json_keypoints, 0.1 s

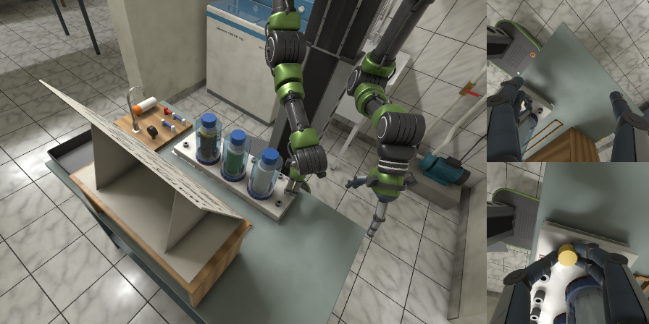R 363 177 59, 0 0 -100, 92 40 0, 18, tips 0 -20 145, 12 16 147, -12 15 146. L 400 383 207, 0 0 -100, 77 64 0, 126, tips 0 75 145, 12 -73 147, -12 -73 147. Base. Camera 907 275 750, -57 -32 -76, -60 79 12
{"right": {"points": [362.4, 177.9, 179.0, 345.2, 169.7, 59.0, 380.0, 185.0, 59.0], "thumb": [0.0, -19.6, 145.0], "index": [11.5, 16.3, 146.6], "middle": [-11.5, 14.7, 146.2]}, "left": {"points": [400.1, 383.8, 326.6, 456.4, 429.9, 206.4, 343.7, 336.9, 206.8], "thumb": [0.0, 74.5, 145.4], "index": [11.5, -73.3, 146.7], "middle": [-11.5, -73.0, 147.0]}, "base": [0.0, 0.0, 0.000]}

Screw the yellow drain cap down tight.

{"right": {"points": [362.5, 177.1, 179.3, 351.2, 176.1, 59.2, 374.5, 179.0, 59.3], "thumb": [0.0, -5.1, 139.9], "index": [11.5, 5.0, 142.6], "middle": [-11.5, 4.3, 142.3]}, "left": {"points": [400.2, 383.7, 326.5, 456.4, 430.0, 206.4, 343.7, 337.0, 206.7], "thumb": [0.0, 74.5, 145.5], "index": [11.5, -73.2, 146.8], "middle": [-11.5, -72.9, 147.0]}}
